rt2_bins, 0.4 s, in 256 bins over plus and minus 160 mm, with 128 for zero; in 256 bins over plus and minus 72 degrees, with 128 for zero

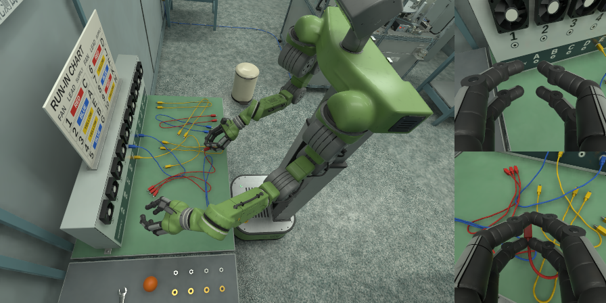R 420 3 116, 76 32 -57, 39 -92 0, 0, tips 18 -3 146, 18 5 148, -18 4 146, -18 -11 146. L 619 348 217, 78 -28 -56, -34 -94 0, 15, tips 18 16 146, 18 -16 147, -18 -16 147, -18 16 146. Base. Camera 473 593 941, -13 -55 -82, -99 7 11

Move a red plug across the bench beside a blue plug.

0 113 75 101 128 129 117 255 128 128 128 128 128 128 128 128 128 128 128 128 128 128 128 128 128 128 224 128 128 128 128 128 128 128 128 128 128 128 128 128 128 128
